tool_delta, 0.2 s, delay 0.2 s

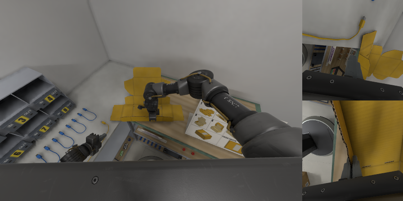R 16 690 329, 6 100 0, 0 0 100, 3. L -308 672 197, 24 66 71, 14 -75 65, 0. Base. Head -1 54. Camera 754, 0 81 58, 100 0 0

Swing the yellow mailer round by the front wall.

R508492501501500509497 L500500500 B500500500
